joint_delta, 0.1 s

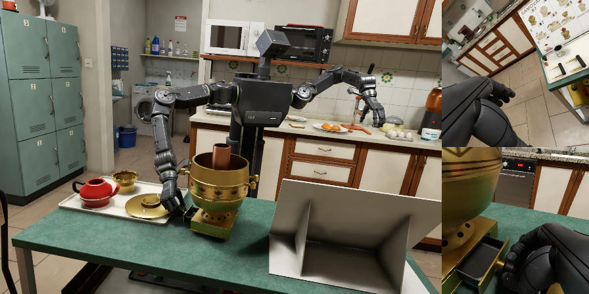R joints 74 71 -114 80 122 -2 18, 551 -427 36, 25 52 -82, 89 -45 -1, 15, tips 13 25 104, 20 53 105, 5 53 105, -8 34 54, -18 33 49. L joints 47 127 -42 129 107 -47 15, 349 422 338, 0 0 -100, -100 0 0, 81, tips 13 10 103, 18 -89 104, 3 -90 105, -11 -90 102, -24 -88 86. Torso joints 705. Base. Camera 1401 -517 532, -93 23 -29, 21 97 8

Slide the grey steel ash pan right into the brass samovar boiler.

R620453334512515551554485t501510497i499494498m500494498r500500498l501500498 L500500500500501500500500 B500500500
